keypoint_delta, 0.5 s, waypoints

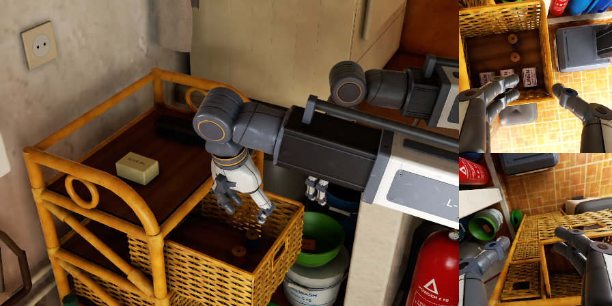R 195 680 899, -6 100 5, -59 1 -81, 62, tips 0 -45 146, 12 34 147, -12 34 147. L 28 639 778, 19 95 24, 77 1 -63, 45, tips 0 32 145, 12 -31 146, -12 -30 146. Camera 1698, 0 55 83, 100 1 0

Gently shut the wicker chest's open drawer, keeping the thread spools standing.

R499603395435490504475488567t500521500i500483500m500483500 L512450406498499501505500496t500500500i500500500m500500500
